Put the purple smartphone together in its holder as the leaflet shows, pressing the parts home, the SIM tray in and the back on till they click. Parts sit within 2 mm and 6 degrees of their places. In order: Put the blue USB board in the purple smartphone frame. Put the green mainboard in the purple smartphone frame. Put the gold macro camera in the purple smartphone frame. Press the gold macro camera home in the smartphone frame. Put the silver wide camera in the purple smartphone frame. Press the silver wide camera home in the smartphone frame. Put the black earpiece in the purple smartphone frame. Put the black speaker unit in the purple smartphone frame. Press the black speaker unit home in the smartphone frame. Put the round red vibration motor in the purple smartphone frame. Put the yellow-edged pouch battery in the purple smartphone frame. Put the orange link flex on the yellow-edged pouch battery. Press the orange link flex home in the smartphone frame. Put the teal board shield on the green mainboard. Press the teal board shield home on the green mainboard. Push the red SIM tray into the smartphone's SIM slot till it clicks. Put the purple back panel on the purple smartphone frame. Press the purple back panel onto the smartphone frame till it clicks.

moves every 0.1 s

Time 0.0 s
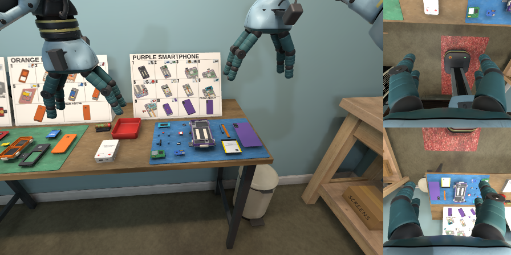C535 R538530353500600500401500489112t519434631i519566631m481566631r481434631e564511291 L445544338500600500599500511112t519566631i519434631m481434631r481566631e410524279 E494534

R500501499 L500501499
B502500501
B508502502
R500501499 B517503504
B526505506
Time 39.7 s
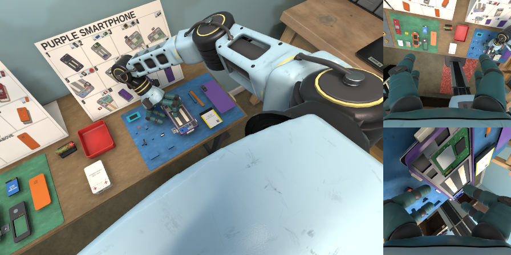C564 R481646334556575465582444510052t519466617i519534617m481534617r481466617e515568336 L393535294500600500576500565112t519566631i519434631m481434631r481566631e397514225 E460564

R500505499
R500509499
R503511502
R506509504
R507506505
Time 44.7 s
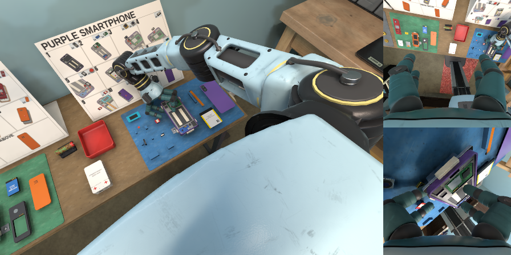C564 R479650342556576465582444510050t519468616i519534617m481534617r481466617e508572331 L393535294500600500576500565112t519566631i519434631m481434631r481566631e397514225 E460564

R500502499t500498501
R499501499t500497501
R496500499
R495500499
R494500499t500497501
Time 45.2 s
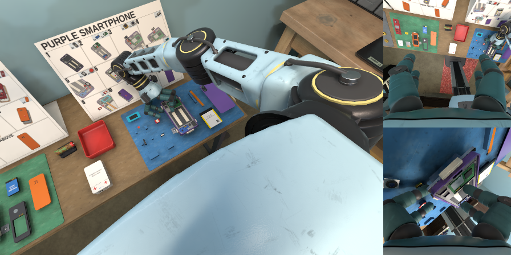C564 R477650342556575465582444510050t519467617i519534617m481534617r481466617e506573329 L393535294500600500576500565112t519566631i519434631m481434631r481566631e397514225 E460564

R494500499
R494500499
R496500499t500496500
R498496499
R500491498
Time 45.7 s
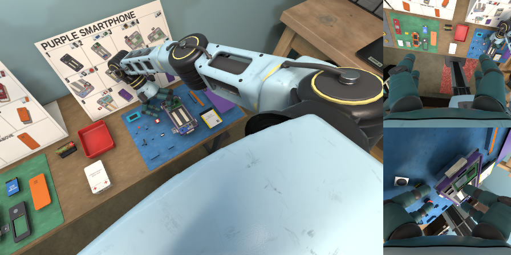C564 R475650343556575465582444510052t519466617i519534617m481534617r481466617e503573326 L393535294500600500576500565112t519566631i519434631m481434631r481566631e397514225 E460564

R501488498t500498500
R501488498t500499500
R501492498t500501500
hold
hold
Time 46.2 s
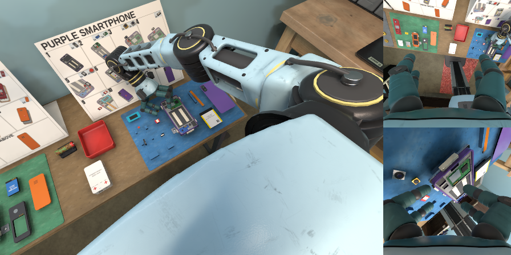C564 R475646343556575465582444510052t519466617i519534617m481534617r481466617e505571329 L393535294500600500576500565112t519566631i519434631m481434631r481566631e397514225 E460564

hold
R498498499503505502500t500507494i500493494m500493494r500507494
R495497500506512505500t500510492i500490492m500489492r500510492
R492497501510521509500t500510493i500490493r500510493
R491497501514529511500t500508497i500492496m500492496r500508496
R490497501518534512500t500509499i500491498m500491498r500509498
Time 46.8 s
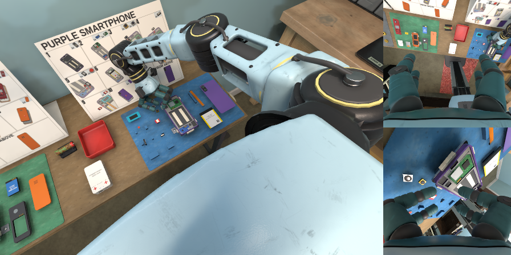C564 R472645343541584464586451486030t519477610i519524610m481524610r481476610e514567336 L394535294500600500576500565112t519566631i519434631m481434631r481566631e397514225 E460564

R491498500521536512500t500512499i500488499m500488499r500511499
R490498500522536511500t500502499i500497499m500498499r500503499
R490499499523535509500t500503498i500495497m500495497r500506497
R490500499523534506500t500501500i500499500m500499500r500501500
R489503499523532503500t500504499i500496499m500496499r500504499
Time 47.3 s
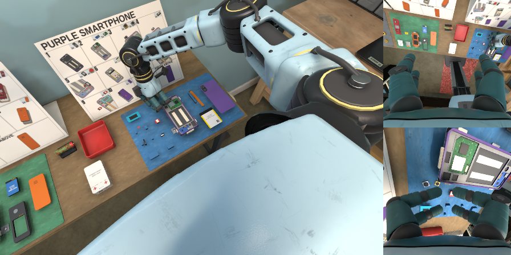C564 R467645344513597479571476434014t519485608i519515608m481516608r481485608e530561343 L393535294500600500576500565112t519566631i519434631m481434631r481566631e397514225 E460564

R489513499521528501500t500504499i500495498m500496499r500504498
R488523500517522500500t500500501i500500501m500500501r500500501
R491527500512515499500t500501500i500498500m500498500r500502500e481509493
R494523500508510499500t500500501i500499502m500499502r500501502e484508494
R497514499t500501500i500499500m500499500r500501500
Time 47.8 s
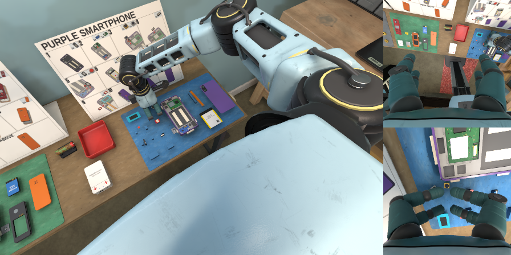C564 R462654346510599503541499409007t519488608i519512608m481512608r481488608e524563341 L393535294500600500576500565112t519566631i519434631m481434631r481566631e397514225 E460564

Rt500499501i500501501m500501501r500499501
Rt500500501i500500501m500499501r500501501
hold
Rt500501500m500499500r500501500
hold
hold
R500500499
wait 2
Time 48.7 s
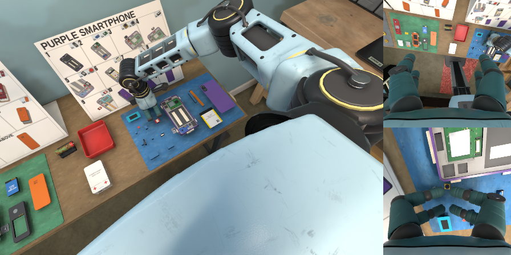C564 R462655346510599504540500408007t519489609i519512609m481511609r481489609e524563341 L393535294500600500576500565112t519566631i519434631m481434631r481566631e397514225 E460564

R499501499499501503500
R499502499498501506500
R500503499496501510500
R500504500495501513500
R499506499495501512500
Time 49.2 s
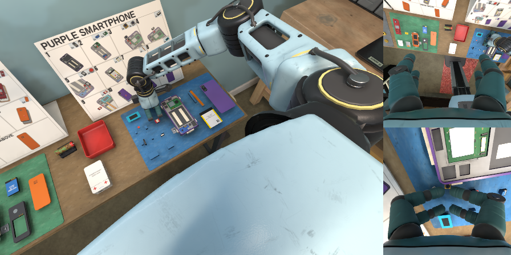C564 R462656346499600500539500408007t519489609i519512609m481511609r481489609e529564342 L393535294500600500576500565112t519566631i519434631m481434631r481566631e397514225 E460564

R499508499496501510500
R499509498497501506500
R499508499
hold
hold
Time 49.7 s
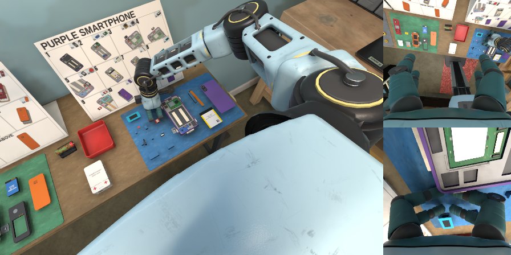C564 R461659346490599496537500407007t519489609i519512609m481511609r481489609e532566342 L393535294500600500576500565112t519566631i519434631m481434631r481566631e397514225 E460564

hold
Rt500505500m500495500r500505500
hold
Rt500505500m500495500r500505500
Rt500500499i500499500m500499500r500501500
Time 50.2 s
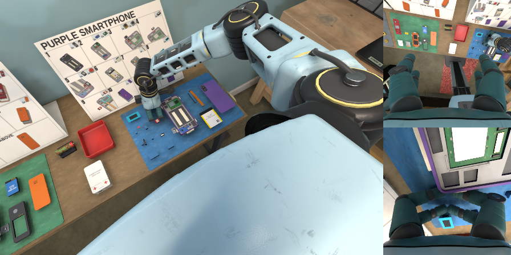C564 R461659346490599496537500407002t519493609i519512610m481507609r481493609e532566342 L393535294500600500576500565112t519566631i519434631m481434631r481566631e397514225 E460564

Rt500501499i500496498m500499498r500502498
Rt500503498i500494497m500496497r500504497
hold
Ri500494497
Rm500496498
hold
R501500498
R501495498
R501487499
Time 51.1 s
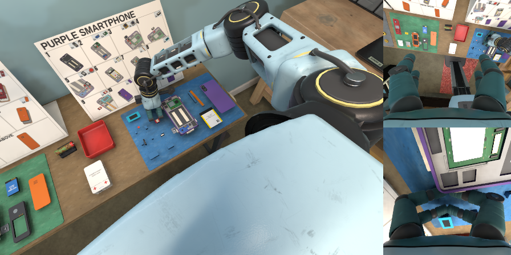C564 R461658346490599496537500407001t519493609i519510609m481506608r481494608e533566342 L393535294500600500576500565112t519566631i519434631m481434631r481566631e397514225 E460564

R502472499500499500500
R506463498500497500500
R517469496500491500500
R527483494500486500500
R527499494500486500500
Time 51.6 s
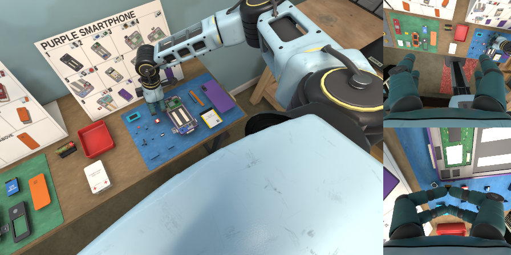C564 R465647345490599496543500410001t519493609i519510609m481506608r481494608e541559344 L393535294500600500576500565112t519566631i519434631m481434631r481566631e397514225 E460564

R520508495500491500500
R510509497
R504506498500498499500
hold
hold
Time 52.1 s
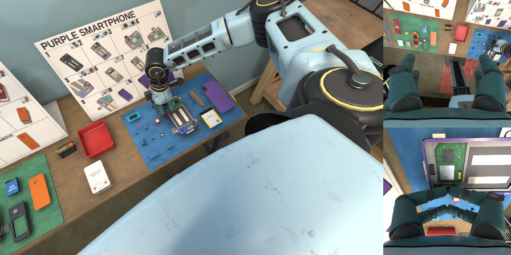C564 R471649344491599495553500415001t519493609i519510609m481506608r481494608e545560344 L393535294500600500576500565112t519566631i519434631m481434631r481566631e397514225 E460564

R500500498
hold
R499502498
R499504498
hold
R500502499
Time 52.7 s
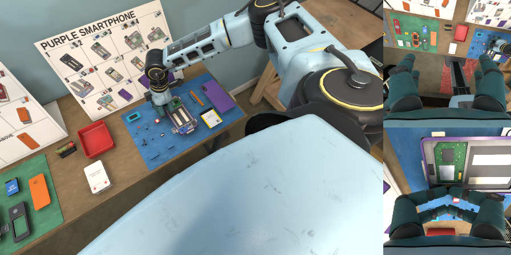C564 R471650344491599495553500415001t519493609i519510609m481506608r481494608e544560344 L393535294500600500576500565112t519566631i519434631m481434631r481566631e397514225 E460564

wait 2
Rt500503498i500496497m500497498
Rt500501499i500499499m500499499r500501499
Rt500499500i500501500m500501500r500499500
Rt500496500i500503500m500503500r500497500
Ri500504500m500503500r500497500
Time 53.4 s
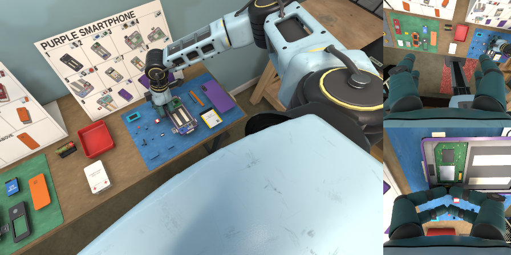C564 R471650344491599495553500415005t519491609i519512609m481508609r481492609e544560344 L393535294500600500576500565112t519566631i519434631m481434631r481566631e397514225 E460564

Ri500503500m500503500r500497500
Ri500499500m500503500
R500497498499500501500
R500495497r500499500
R500495497499500501500
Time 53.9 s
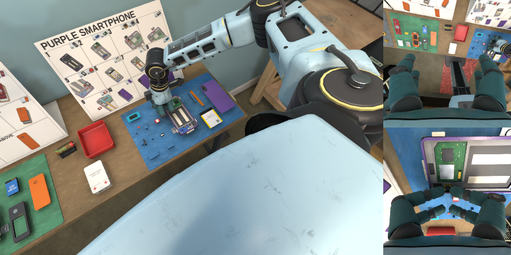C564 R471649344490599494553500415007t519489609i519512609m481511609r481489609e545560344 L393535294500600500576500565112t519566631i519434631m481434631r481566631e397514225 E460564

hold
hold
hold
Rt500505500i500495500m500496501r500505501
R500502499r500505501
R500503499t500505499i500495499m500495500r500505500
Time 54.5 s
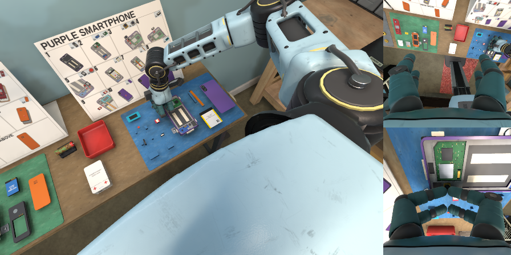C564 R471648344490599493553500415000t519493610i519508609m481508609r481493610e545560344 L393535294500600500576500565112t519566631i519434631m481434631r481566631e397514225 E460564

R499504499
R500504499t500502499i500497498m500497498r500503498
R500503498t500503497i500495496m500495496r500505496
R500503498
R500504498t500503498
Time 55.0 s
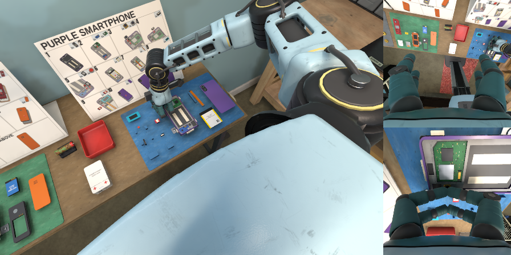C564 R471650344490599493553500415000t519495608i519506608m481506608r481494609e545560344 L393535294500600500576500565112t519566631i519434631m481434631r481566631e397514225 E460564

R500504499500500501500
Ri500496498
R500500499500500500500
hold
hold
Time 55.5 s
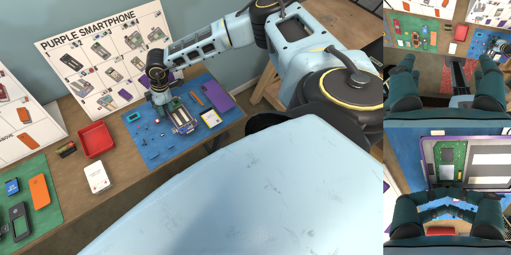C564 R471650344490599494553500415000t519495608i519506608m481506608r481494609e545560344 L393535294500600500576500565112t519566631i519434631m481434631r481566631e397514225 E460564

hold
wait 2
R500497498
R500494498
hold
R500497499
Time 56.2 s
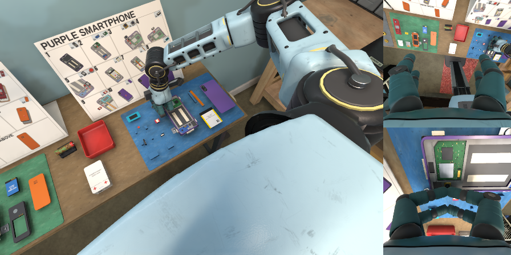C564 R471648344490599493553500415000t519495608i519506608m481506608r481494609e545560344 L393535294500600500576500565112t519566631i519434631m481434631r481566631e397514225 E460564

hold
hold
hold
R496499502500506500500t500502499i500496498m500497498r500503498
R491499505500513500500t500498500i500500499m500501499r500499499
R486498509500523500500t500494500i500505500m500505500r500494500
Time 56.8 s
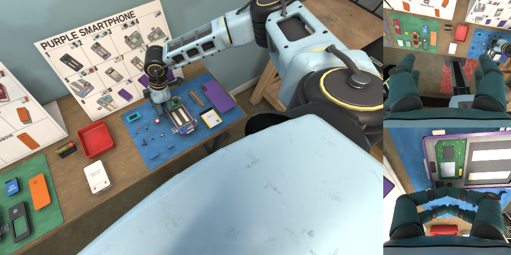C564 R470647345489599494547500412000t519494609i519507608m481507608r481494609e544560344 L393535294500600500576500565112t519566631i519434631m481434631r481566631e397514225 E460564

R483498511501531500500t500493501i500506501m500506501r500493501
R485498510501537500500r500494501
R489499507500540499500
R491501506500540499500t500499500
R491505506500539499500i500501500
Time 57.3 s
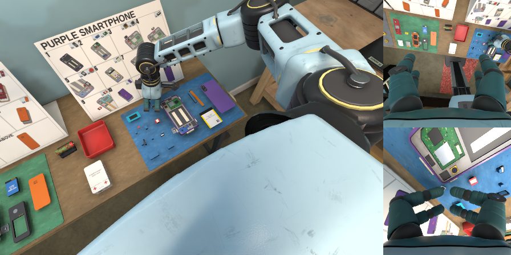C564 R464647349489599500494499400009t519487609i519512609m481512609r481487609e539561344 L393535294500600500576500565112t519566631i519434631m481434631r481566631e397514225 E460564

R487512508501536500500
R484518510501531500500e477510495
R485520509500523500500e477511494
R489516507500515500500e481508495
R494510503501508500500
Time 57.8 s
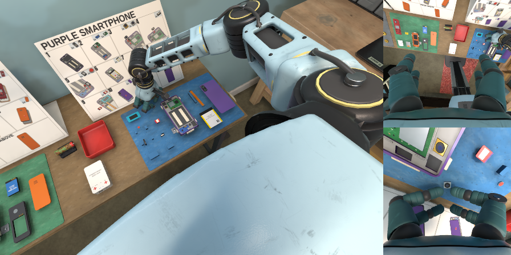C564 R458653354491599504453499412010t519487609i519513609m481512609r481487610e531565342 L393535294500600500576500565112t519566631i519434631m481434631r481566631e397514225 E460564

hold
hold
hold
R500503499500498501500
R500506499500497501500
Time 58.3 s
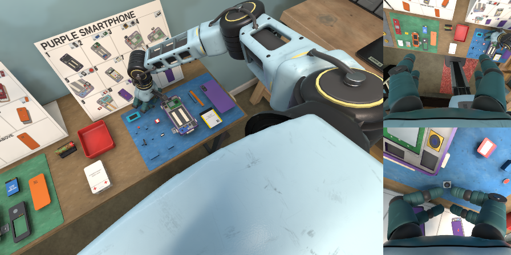C564 R457655354491599505450500414010t519487609i519513609m481512609r481487610e530566342 L393535294500600500576500565112t519566631i519434631m481434631r481566631e397514225 E460564

R500510499500497500500
R499510498
R499509498
R500506499
hold
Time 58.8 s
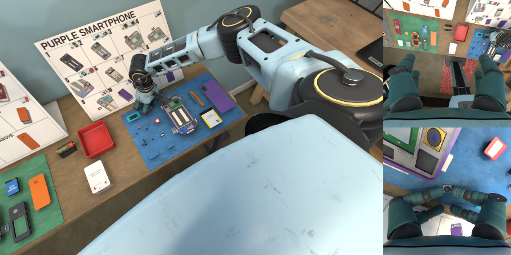C564 R457659354491599505452500412010t519487609i519513609m481512609r481487610e529568341 L393535294500600500576500565112t519566631i519434631m481434631r481566631e397514225 E460564

hold
hold
hold
Rt500505500i500495500m500495500r500505500
hold
Rt500505500i500495500m500495500r500505500
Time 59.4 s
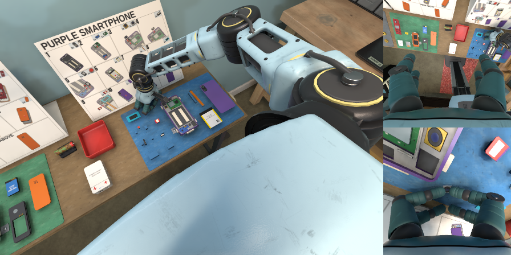C564 R457659355491599505452500412005t519490610i519511610m481510609r481490610e529568341 L393535294500600500576500565112t519566631i519434631m481434631r481566631e397514225 E460564

Rt500499500i500501500m500495500r500506500
Rt500501499i500498498m500499499r500501499
Rt500503497i500495496m500498497r500503497
Rt500505497i500493496m500496496r500504496
hold
R500500498
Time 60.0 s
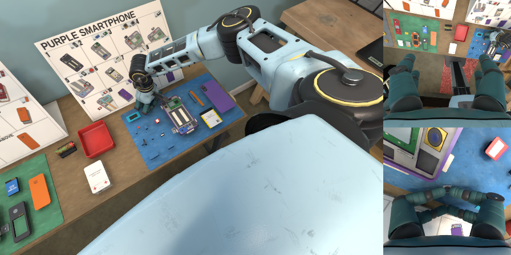C564 R457659355491599505452500412004t519490609i519510609m481506608r481494608e529568341 L393535294500600500576500565112t519566631i519434631m481434631r481566631e397514225 E460564

R501496498
R503489498500501500500
R509476498500505500500
R515467499500511500500
R518466499500519500500
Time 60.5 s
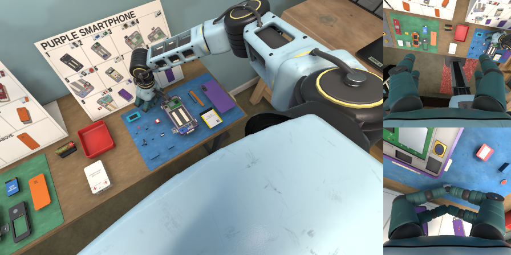C564 R460652354491599506447500415004t519491609i519511610m481506608r481494608e533564343 L393535294500600500576500565112t519566631i519434631m481434631r481566631e397514225 E460564

R519474499500526500500
R520488498500529500500
R520499498500527500500
R518507498500520500500
R515509499500513499500
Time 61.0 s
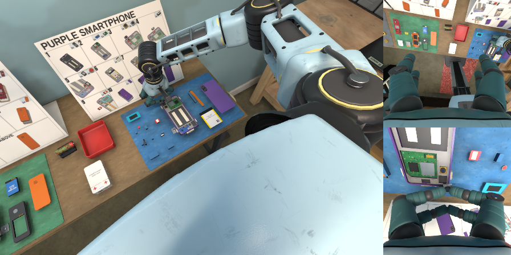C564 R468646354493599509420499439004t519491609i519511610m481506608r481494608e542561344 L393535294500600500576500565112t519566631i519434631m481434631r481566631e397514225 E460564

R510507499499507499500
hold
hold
hold
R500502498501502500500
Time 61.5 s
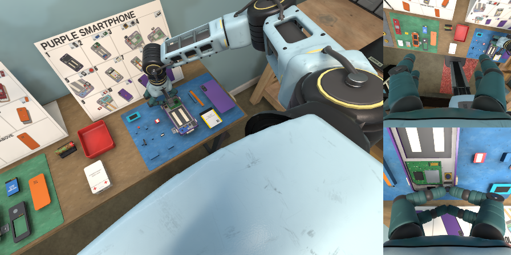C564 R471648354494599509415500447004t519491609i519511610m481506608r481494608e544562344 L393535294500600500576500565112t519566631i519434631m481434631r481566631e397514225 E460564

R500503498501504500500
R500504498501505500500
R500503499t500503499i500492495
R500502499500502500500
hold
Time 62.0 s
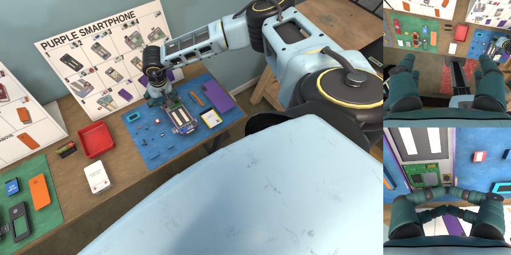C564 R471649354495599509413500451004t519490610i519510610m481506608r481494608e543562344 L393535294500600500576500565112t519566631i519434631m481434631r481566631e397514225 E460564

hold
Ri500495496m500498498r500502498
Rt500501499i500498499m500499500r500501500
Rt500499500i500501500m500501500r500499500
Rt500497500i500504500m500503500r500497500
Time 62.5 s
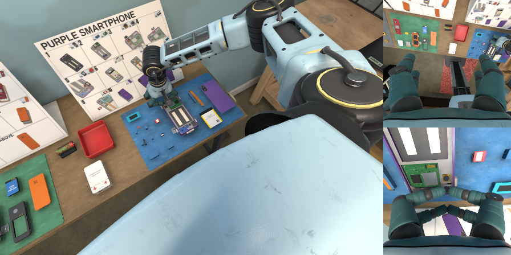C564 R471649354495599509413500452004t519490610i519510610m481507608r481493609e543562344 L393535294500600500576500565112t519566631i519434631m481434631r481566631e397514225 E460564

Rt500496500i500505500m500504500r500496500
Ri500503500m500505500r500495500
Rt500499499
Rm500502500r500498500
hold
R499499498501497500500
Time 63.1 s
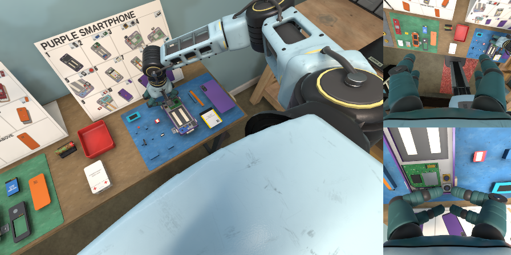C564 R471649354495599509413500452011t519487610i519513610m481512608r481488608e543562344 L393535294500600500576500565112t519566631i519434631m481434631r481566631e397514225 E460564

R499497498502495501500
R499497498502495501500
Rm500501501
hold
Rr500499501
hold
Rt500505499i500494499m500495500r500504500
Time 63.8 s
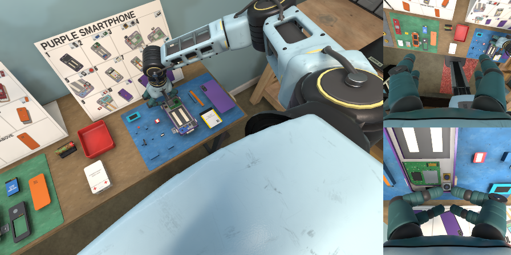C564 R471648354493599511415500447011t519487610i519513610m481512609r481488609e544562344 L393535294500600500576500565112t519566631i519434631m481434631r481566631e397514225 E460564

R500501499r500505500
R500502500t500505500m500495500r500505500
R500503500t500505500i500495500m500495500r500505500
R500503499t500505500i500496500m500496500r500504500
R500503498t500501499i500498499m500497499r500503499
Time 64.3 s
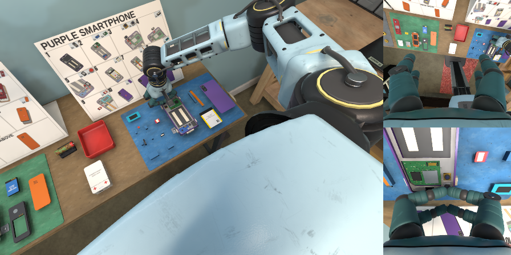C564 R471649355493599511415500447000t519493609i519507609m481507609r481493609e544562344 L393535294500600500576500565112t519566631i519434631m481434631r481566631e397514225 E460564

R500503498t500503497i500495496m500495496r500506496
R500503499i500494496m500494496
R500503499
Rt500503499
hold
R500500499
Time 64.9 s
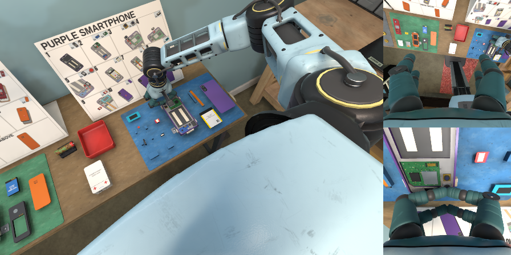C564 R470650355493599511415500447000t519494608i519505608m481506609r481494609e543563344 L393535294500600500576500565112t519566631i519434631m481434631r481566631e397514225 E460564

R500498499
R500495499500500500500
R500494499
R500493498
R500494498
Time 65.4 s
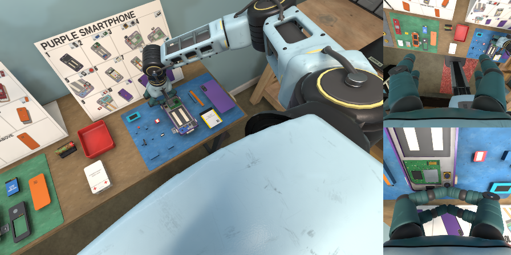C564 R470648355493599511415500447000t519494609i519506609m481506609r481494609e544562344 L393535294500600500576500565112t519566631i519434631m481434631r481566631e397514225 E460564

hold
hold
hold
R499499495500494499500i500495497m500495497r500505497e497496501
R498497492500487499500t500495507i500503507m500503506r500497506
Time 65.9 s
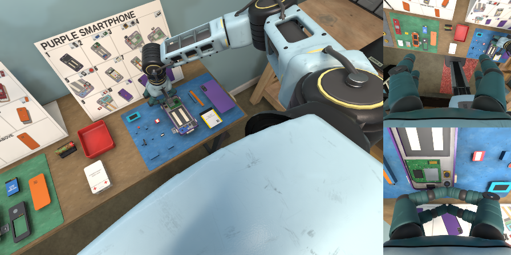C564 R470647354493599510416500446000t519494609i519506609m481506609r481494609e544561344 L393535294500600500576500565112t519566631i519434631m481434631r481566631e397514225 E460564

R497497488501478498500t500473520i500526520m500526520r500474520
R497498486501470498500t500454521i500542521m500542521r500459521
R497500485502464498500t500459514i500545515m500545515r500455515
R497500484502461498500t500474504
R497503486502459499500t499479500i500517501m500517501r500482501
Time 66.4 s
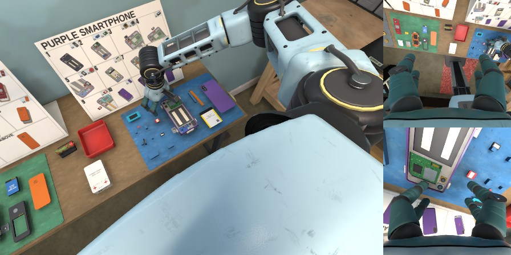C564 R469645349492599509449504414076t520456632i519549631m481549631r481451631e543560345 L393534294500600500576500565112t519566631i519434631m481434631r481566631e397514226 E460564

R495503488502458499500t498480498e497495501
R493502489502457500500t497481497r500497500
R490502490502456501500t495482496
R487502490502455501500t493482496i500501500
R486503489503454502500t491479495
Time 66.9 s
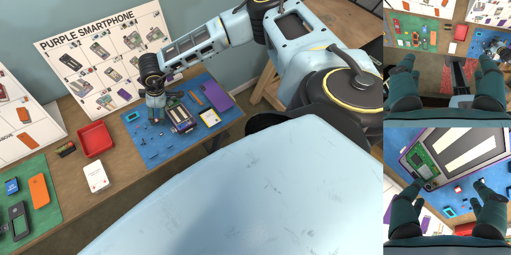C564 R468645341491599506507507400086t525453633i519556631m481556631r481444631e541558346 L393534295500600500576500565112t519566631i519434631m481434631r481566631e396514227 E460564

R486505486503454502500t490476494
R485509481502455503500t490473492
R489512477500460501500t495485495e490502499
R495507474501467502500t501507502e494498500
R498503477501475502500t503513504e494498500
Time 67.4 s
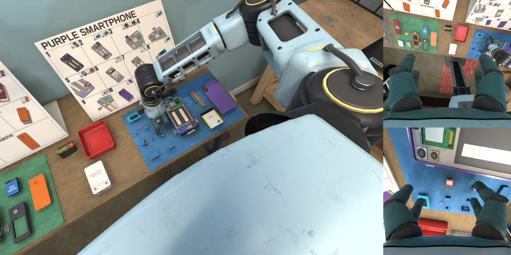C564 R465648331486599502563511423108t516432628i519556631m481556631r481444631e540558343 L393535294500600500576500565112t519566631i519434631m481434631r481566631e398514224 E460564

R499503484501483501500t503511503
R498503491500491500500t502506501
R498502496500496500500
hold
hold
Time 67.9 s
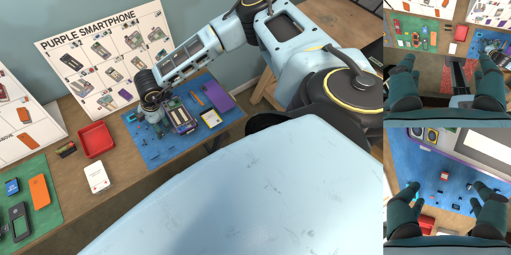C564 R464649328485599501574512434097t519443631i519556631m481556631r481444631e538558344 L393535294500600500576500565112t519566631i519434631m481434631r481566631e397514225 E460564

hold
R501505499
R501509498
R501511498
R500509497
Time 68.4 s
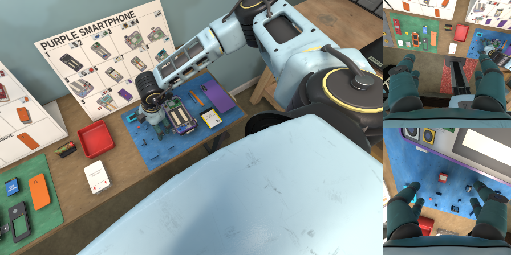C564 R464651328485599501574512434096t519444631i519556631m481556631r481444631e537559344 L393535294500600500576500565112t519566631i519434631m481434631r481566631e397514225 E460564

R499506497
R497503496
R495501496
R493500495
R492500494
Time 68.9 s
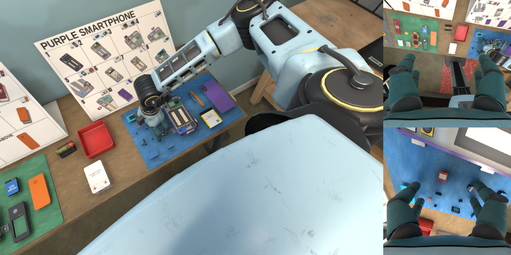C564 R463652327485599501574512434097t519444631i519556631m481556631r481444631e535560344 L393535294500600500576500565112t519566631i519434631m481434631r481566631e397514225 E460564

R492500494
R493501494
R494501495
R495500496
R496500497
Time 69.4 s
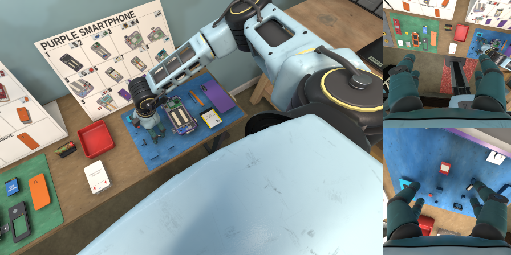C564 R460652325485599501574512434097t519444631i519556631m481556631r481444631e532561343 L393535294500600500576500565112t519566631i519434631m481434631r481566631e397514225 E460564

R496500497
R496501497
R496501497
R496501497
hold
